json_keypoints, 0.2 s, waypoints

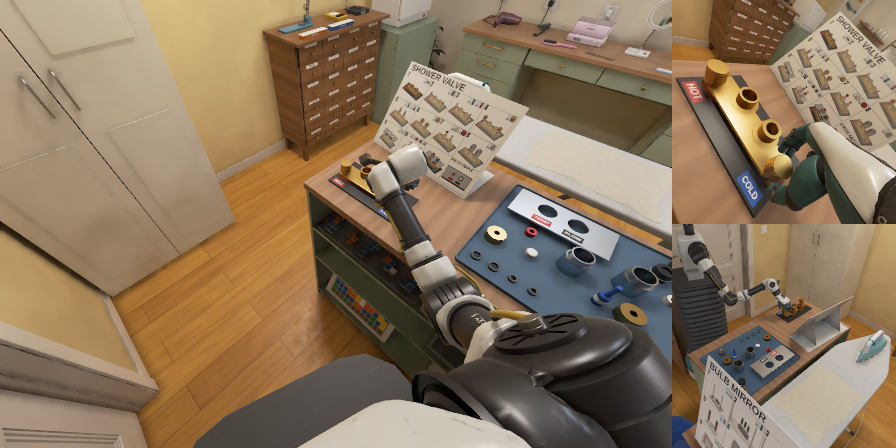R 519 -449 67, 0 -1 -100, 71 -70 0, 46, tips 15 16 124, 24 77 125, 6 78 125, -10 40 66, -22 39 60. Base. Head -25 50. Camera 65 -37 643, 57 -27 -77, -42 -91 0
{"arm": {"points": [519.9, -448.2, 186.7, 495.8, -425.7, 66.6, 543.1, -472.0, 66.7], "thumb": [14.9, 16.2, 124.4], "index": [23.5, 77.1, 125.5], "middle": [5.9, 77.5, 125.3], "ring": [-9.7, 40.5, 65.6], "little": [-21.6, 39.1, 59.6]}, "base": [0.0, 0.0, 0.000], "head": [-0.437, 0.873]}

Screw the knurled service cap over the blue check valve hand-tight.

{"arm": {"points": [519.8, -448.8, 186.9, 487.0, -451.1, 66.9, 553.0, -447.0, 67.0], "thumb": [15.0, 16.3, 124.4], "index": [24.5, 76.5, 125.4], "middle": [6.0, 77.4, 125.3], "ring": [-9.8, 40.7, 64.8], "little": [-21.5, 38.6, 59.9]}, "head": [-0.421, 0.870]}
